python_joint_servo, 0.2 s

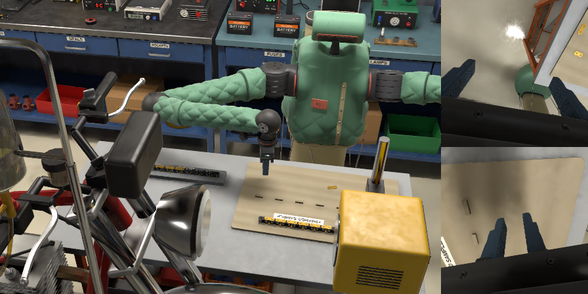R joints 94 59 -78 127 -79 102 -26, 595 -244 71, 0 -1 -100, -100 -9 0, 25. L joints 117 65 -85 106 110 -115 45, 647 427 278, 0 0 -100, 0 -100 0, 110. Torso joints 477. Base. Camera 2142 -200 1342, -79 -11 -60, -12 99 -1
right.servo_j([1.645, 1.029, -1.354, 2.213, -1.378, 1.772, -0.454])
right.gripper.move(0.025)
left.servo_j([2.043, 1.141, -1.475, 1.843, 1.923, -2.008, 0.790])
left.gripper.move(0.110)
torso.move(0.477)
base.move(0.000, 0.000, 0.000)

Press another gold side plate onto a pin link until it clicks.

right.servo_j([1.641, 0.935, -1.349, 2.206, -1.375, 1.763, -0.391])
base.move(0.000, 0.000, 0.001)
